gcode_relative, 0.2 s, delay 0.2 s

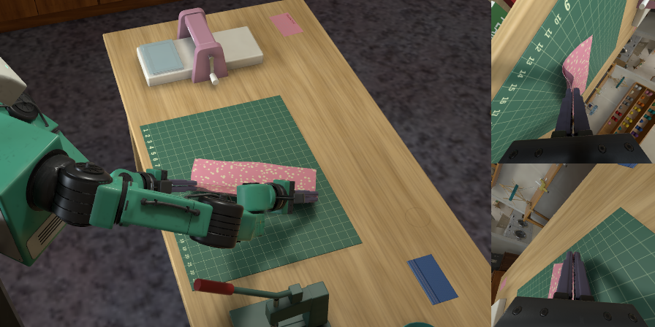R 578 -463 72, 73 -42 -54, -66 -24 -71, 2. L 470 -166 71, 73 -42 -54, 66 24 71, 2. Camera -444 -771 1342, 61 30 -74, 45 -90 0

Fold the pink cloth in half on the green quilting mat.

T1 G91 G1 X-17.9 Y-6.3 Z-13.5 A0.0 B0.0 C0.0 S4.4
T2 G91 G1 X-18.2 Y-6.8 Z-13.1 A0.0 B0.0 C0.0 S4.5
